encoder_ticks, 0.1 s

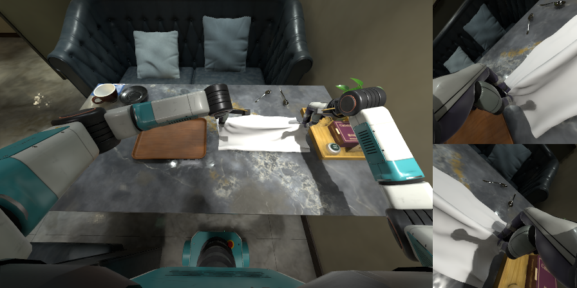R joints 15 42 -5 99 39 -74 10, 520 -376 87, -8 0 -100, 100 0 -8, 0, tips 16 40 121, 24 52 120, 5 51 123, -8 28 64, -17 31 56. L joints 60 23 -79 101 28 -83 73, 514 -17 90, -8 1 -100, -100 4 8, 0, tips 17 -41 121, 23 -57 121, 7 -54 122, -8 -28 64, -17 -31 57. Torso joints 410. Camera 115 1 563, 53 1 -85, 2 -100 0
2222,2527,1995,3178,2486,1208,2165,0,16,40,121,24,52,120,5,51,123,-8,28,64,-17,31,56,2728,2304,1148,3193,2370,1107,2880,0,17,-41,121,23,-57,121,7,-54,122,-8,-28,64,-17,-31,57,410

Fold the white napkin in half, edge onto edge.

2258,2493,1965,3100,2455,1264,2144,0,16,51,117,22,45,119,5,45,119,-8,29,63,-17,31,58,2719,2286,1138,3115,2342,1171,2871,0,16,-51,117,22,-52,120,6,-49,120,-8,-29,63,-17,-31,57,409
